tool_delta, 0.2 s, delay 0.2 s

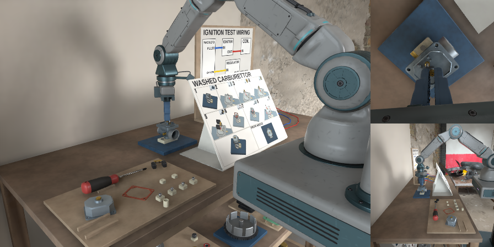R -68 297 1043, 0 100 0, 14 0 -99, 6. Base. Camera 407, 0 30 96, 100 0 0

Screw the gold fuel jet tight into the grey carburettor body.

R500501501500500551514 B500500500
